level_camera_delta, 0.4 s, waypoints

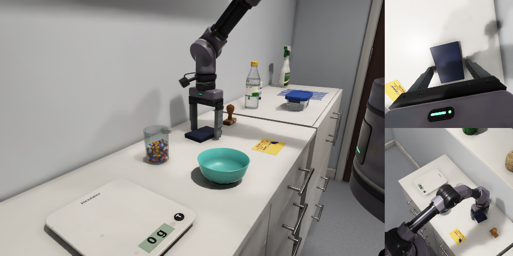R 41 288 779, 0 100 0, -71 0 70, 96. Camera 306, 0 34 94, 100 1 0

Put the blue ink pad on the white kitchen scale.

R500501503499500501497
